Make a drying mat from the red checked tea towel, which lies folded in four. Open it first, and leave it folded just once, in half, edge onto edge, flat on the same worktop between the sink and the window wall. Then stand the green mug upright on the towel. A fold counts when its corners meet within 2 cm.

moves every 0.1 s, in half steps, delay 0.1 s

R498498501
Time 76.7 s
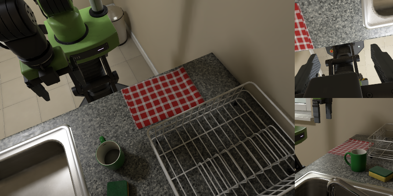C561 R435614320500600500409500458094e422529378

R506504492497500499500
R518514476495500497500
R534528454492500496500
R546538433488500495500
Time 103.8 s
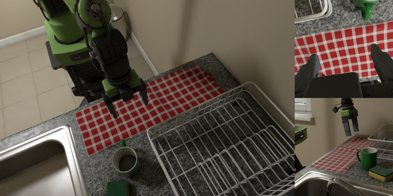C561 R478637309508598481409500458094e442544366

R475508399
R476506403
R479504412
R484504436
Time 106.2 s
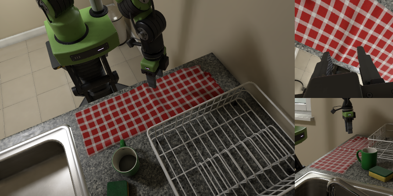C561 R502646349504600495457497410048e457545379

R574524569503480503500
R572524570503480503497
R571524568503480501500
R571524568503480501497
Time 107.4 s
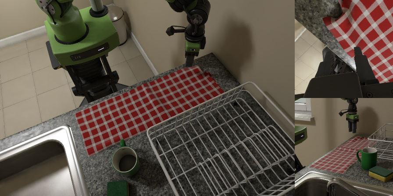C561 R536658380500600500487500401038e480567393

hold
R510506497498498501500
R520516492496496501500
R532526488494494502500
R535532485494496500500
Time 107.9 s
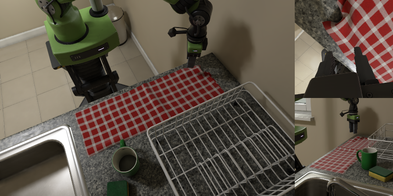C561 R539661378499600498489498401038e484575394

R524534490496498499500
R509532495
R499526498
R498520501
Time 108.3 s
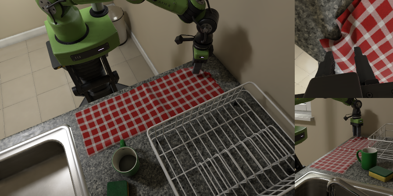C561 R544669376499600496491496401038e487585394

hold
hold
R496498501499500498497
hold
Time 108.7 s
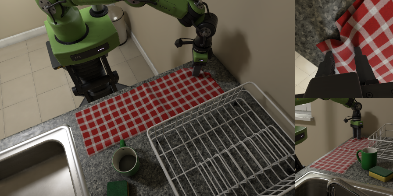C561 R544671376499600496491496401038e487585394

hold
R498496501500500500508
hold
hold
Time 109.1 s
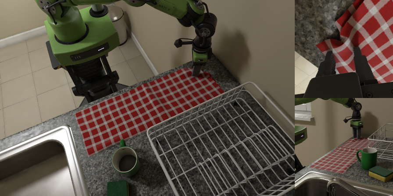C561 R544671376500600496490496401035e487585394

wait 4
R496498501
R496502501
R496506501
R496508501
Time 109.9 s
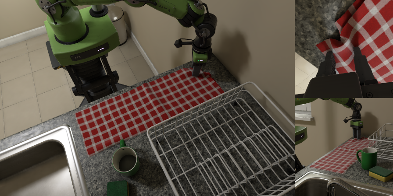C561 R544672376500600496491496401036e487586394

R496508501
R496508501
R496496501
hold
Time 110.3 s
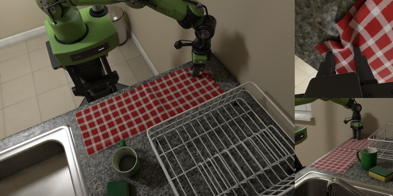C561 R544673376500600496491496401036e487587394

R498498501
hold
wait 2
R498498501500500500490
R497498499500500500490
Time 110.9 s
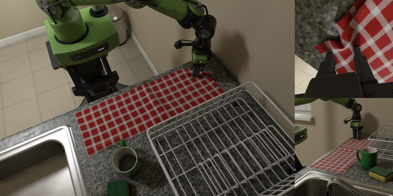C561 R544673376500600496491496401036e487587394

R496500495500500500490
R495500491
R495500491500500500490
R495502491500500500490
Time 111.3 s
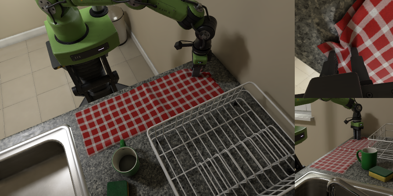C561 R544673375499600496491496401026e487588393

R495502491500500500490
R496502493500500500490
R496502495500500500492
R497504497500500500492
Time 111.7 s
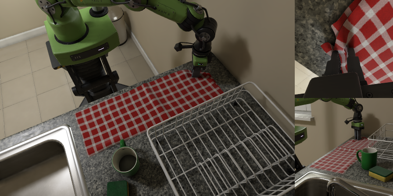C561 R544673373500600496491496401016e487588392

R495504497500500500492
hold
hold
R496504501500500500495
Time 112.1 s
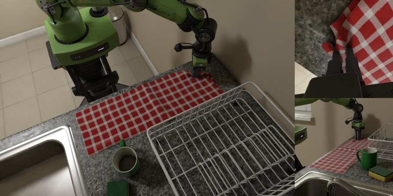C561 R544673373500600496491496401010e487588392

R496504501500500500495
hold
hold
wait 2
R496502499506500498500
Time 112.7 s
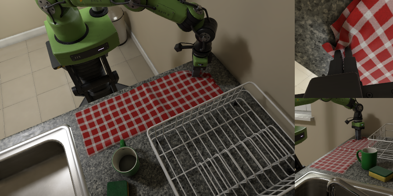C561 R544673373500600496491496400007e487588392

R495496497513500496500
R494488494521500493500
R494480494526500490500
R494478495529500487500
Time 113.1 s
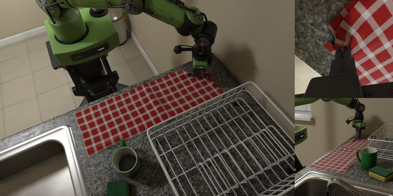C561 R544670371505599510491511401003e483586384

R497478497531500486500
R497480497532500488500
R496480495530500489500
R496480495530500489500
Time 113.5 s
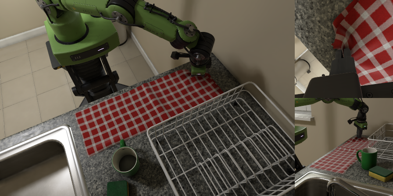C561 R544666370514594532493533406002e478588372

R497484497526500490500
R497488497519500492500
R496490499511500495500
hold
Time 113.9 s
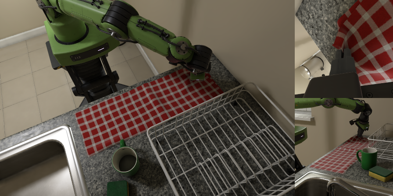C561 R544664369518587545495546412002e475593367

hold
R496496501502500499500
hold
hold
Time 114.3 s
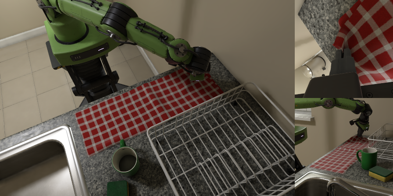C561 R544664369519586547495548413002e474594365

hold
R494498500495494497500
R490500495490490495500
R486500490483484493500
R483502484481480491500
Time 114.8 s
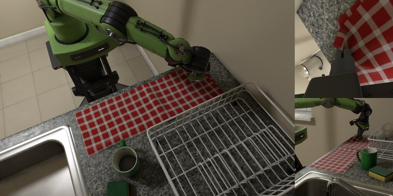C561 R543665368519588543501544410002e474590366

R483502484481480491500
R483502486483482493500
R481508485488488495500
R478516484493494498500
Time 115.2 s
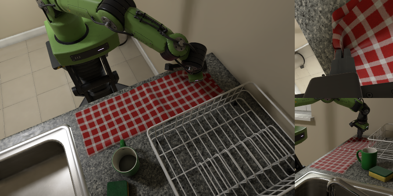C561 R540666365519592534517531406002e473584367

R481518485
R486514490
R490508495
hold
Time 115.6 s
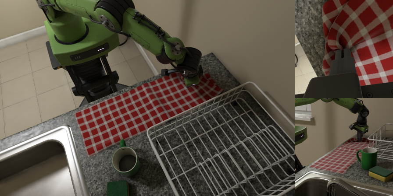C561 R537670362519593532518529406003e473585365

hold
hold
R496500501500500500524
hold
hold
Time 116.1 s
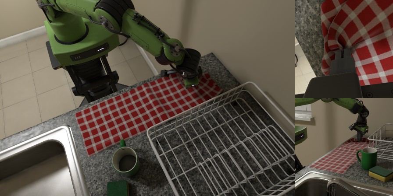C561 R536670362519593533518529406005e472585365

hold
hold
hold
R498496501
hold
